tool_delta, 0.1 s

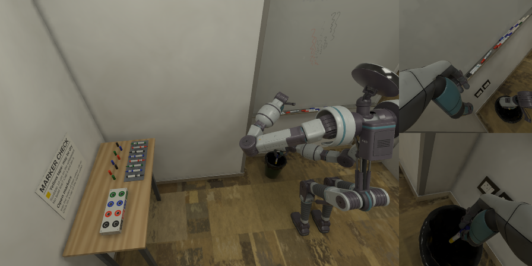R 726 1753 1450, 0 100 0, -58 0 82, 4, tips 21 44 152, 34 65 154, 9 72 154. L 602 1161 1422, 0 100 -1, -24 -1 -97, 40, tips 21 -28 153, 34 -88 154, 9 -88 154. Base. Camera 2056, -3 69 72, 100 5 0

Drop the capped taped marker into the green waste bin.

R500500500500500500501t500499500i500501500m500501500 L500500500500500500501t500500500i500501500m500501500 B500500500
